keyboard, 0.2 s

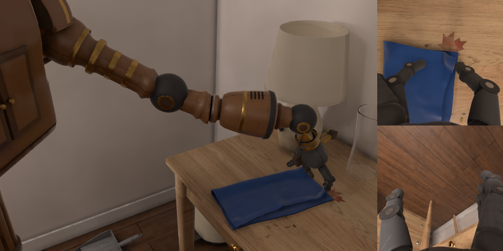R 1 704 275, 0 100 0, 27 0 96, 126, tips 0 -75 145, 23 74 147, 0 74 147, -23 74 147. L 365 668 860, 37 92 12, 40 -5 -91, 50, tips 0 35 145, 23 -102 129, 0 -33 147, -23 -103 129. Camera 722, -1 49 87, 100 1 0

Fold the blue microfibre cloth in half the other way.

L> a23 r22 s9 k2 e5 j8
